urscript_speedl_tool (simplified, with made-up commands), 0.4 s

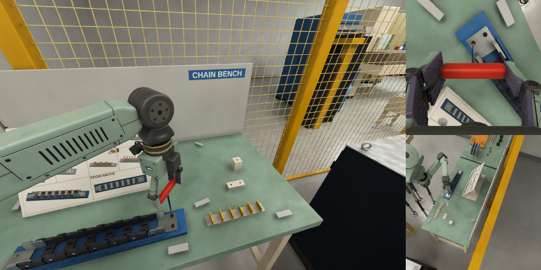R -102 350 277, 0 100 0, -37 0 -93, 79. Base. Head -20 31. Camera 501, 0 52 85, 100 0 0

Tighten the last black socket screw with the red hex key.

speedl(in_tool([0.000, 0.002, 0.014, 0.00, 0.00, -1.14]), a=5)
rq_move(107)
set_base([0.000, 0.000, 0.000])
set_head([0.00, 0.00])
